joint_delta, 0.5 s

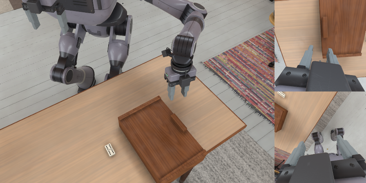R joints 110 -7 -73 66 -77 110 -102, 399 62 934, 0 0 -100, 0 -100 0, 94. L joints 39 71 -23 91 70 -100 39, 433 519 735, 12 6 -99, 51 -86 1, 42. Torso joints 154. Camera 948 487 1407, -59 -14 -80, -22 97 0

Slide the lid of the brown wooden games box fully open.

R500499500499501501499500 L678329420176369469472500
